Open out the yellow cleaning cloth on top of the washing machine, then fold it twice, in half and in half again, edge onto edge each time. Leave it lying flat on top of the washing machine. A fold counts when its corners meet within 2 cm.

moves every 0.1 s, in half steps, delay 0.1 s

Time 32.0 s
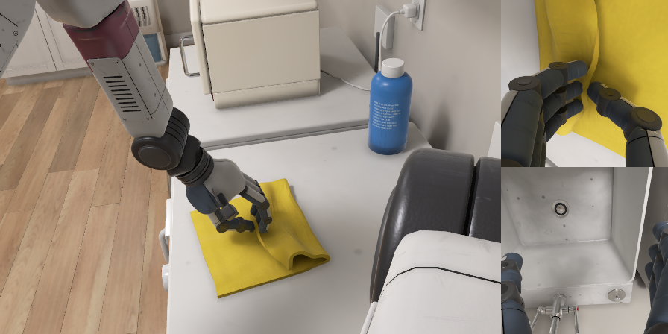C535 R519591276500600500488500599126t500425645i523574647m500574647r477574647e483514207 L484643404554582517422557475003t500512645i523493646m500491647r477493646e449519370

L425502478508500481500e495512516
L439502479505500482500
L453500486503500486500
L475500492503500492500
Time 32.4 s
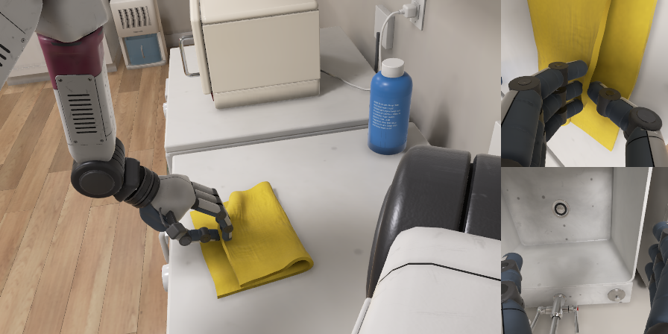C535 R519591275500600500488500599126t500425645i523574647m500574647r477574647e483514207 L472643401563575520429567477003t500512645i523493646m500491647r477493646e446522374

hold
hold
hold
hold
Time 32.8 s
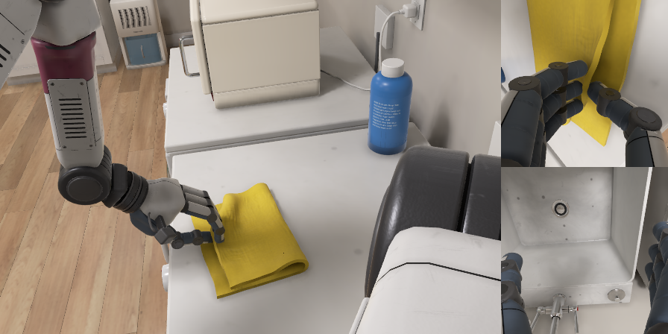C535 R519591275500600500488500599126t500425645i523574647m500574647r477574647e483514207 L472643401564574521429567477003t500512645i523493646m500491647r477493646e446522375

L524494506493502515500
L547488512488502531500
L553482512489500535500e518464447
L547484514490500531500e515476461
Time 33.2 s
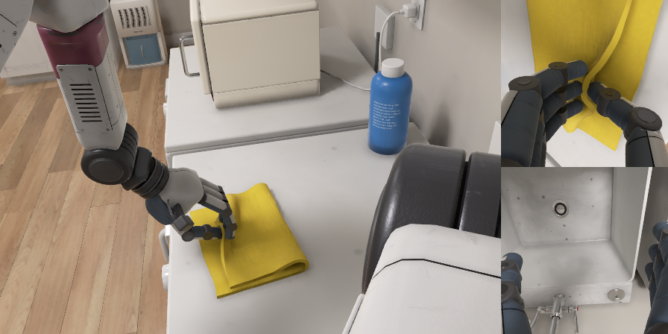C535 R519591275500600500488500599126t500425645i523574647m500574647r477574647e483514207 L480640402548587514417550474003t500512645i523493646m500492647r477493646e449516368

L545484516492500529500e523488466
L551482520492498529500e567508441
L557482520491498533500t500499499e620538405
L559486515489500539500e632568396
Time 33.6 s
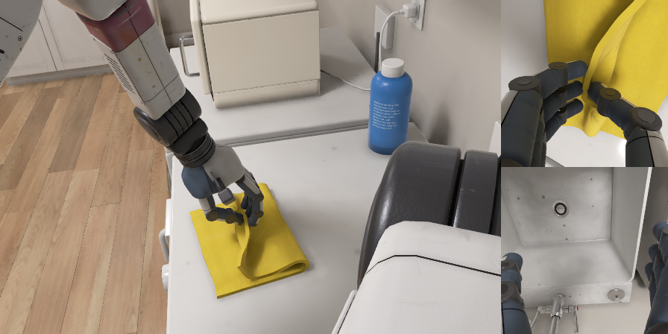C535 R519591275500600500488500599126t500425645i523574647m500574647r477574647e483514207 L491637406526596508408527471003t500512645i523493646m500492647r477493646e463518354

L567490515487500543500e614594421
L575494522484498545500
L578500524491498535500
L579510522500500520500
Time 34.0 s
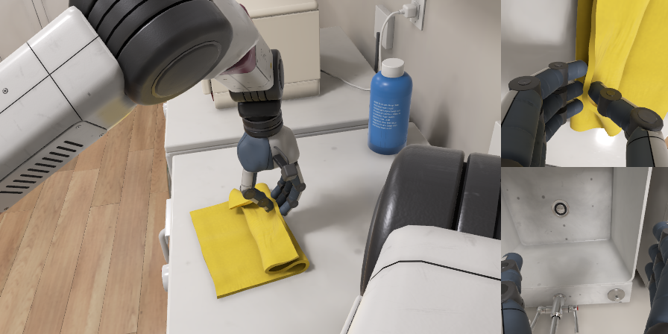C535 R519591275500600500488500599126t500425645i523574647m500574647r477574647e483514207 L506636411497600501405497470003t500512645i523493646m500492647r477493646e483540343

L579514522505500510500
L578518524505502508500
L578522526506502506500
L576524526506502506500
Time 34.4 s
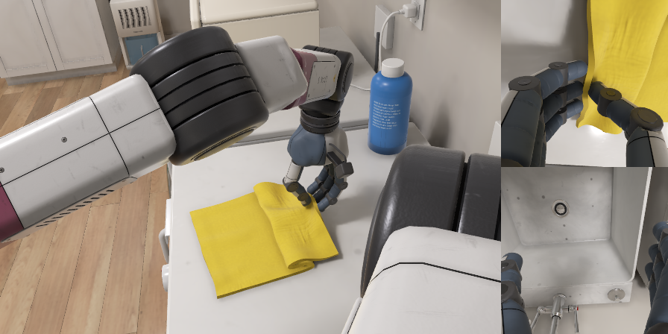C535 R519591275500600500488500599126t500425645i523574647m500574647r477574647e483514207 L520640415490599504405491471003t500513645i523493646m500492647r477493646e487557348

L567520521506502506500
L557516518504502504500
L535508513
L513504507500500498500
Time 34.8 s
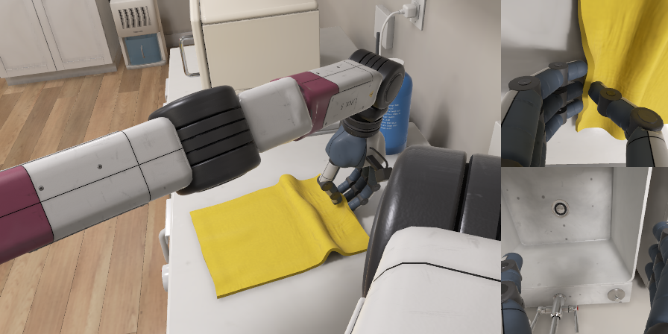C535 R519591276500600500488500599126t500425645i523574647m500574647r477574647e483514207 L532644419485599507405487471003t500512645i523493646m500492647r477493646e482574361

hold
L502498500
hold
hold
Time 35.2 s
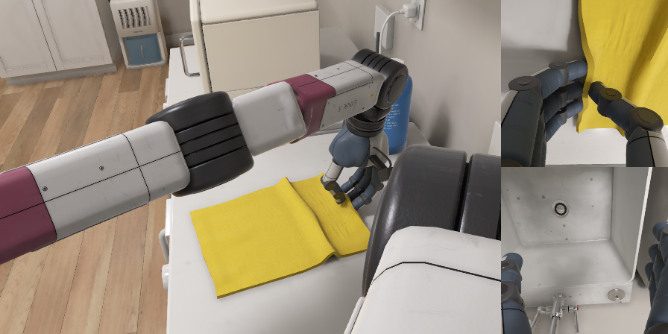C535 R519591275500600500488500599126t500425645i523574647m500574647r477574647e483514207 L532643419486599507405488471003t500512645i523493646m500492647r477493646e482575362

hold
hold
L502500502
hold
hold
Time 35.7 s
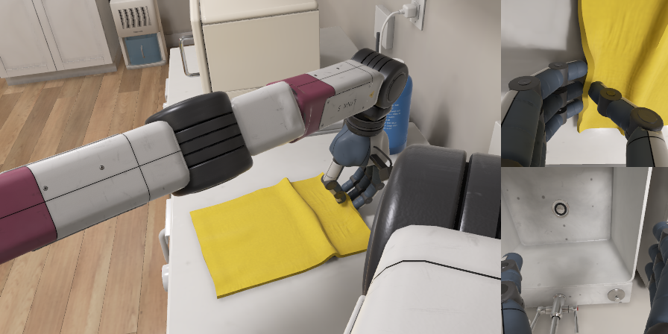C535 R519591275500600500488500599126t500425645i523574647m500574647r477574647e483514207 L532643419486599507405488471003t500512645i523493646m500492647r477493646e481576363

hold
L508502503504500496500
L518504505507502492500
L522502506507502490500
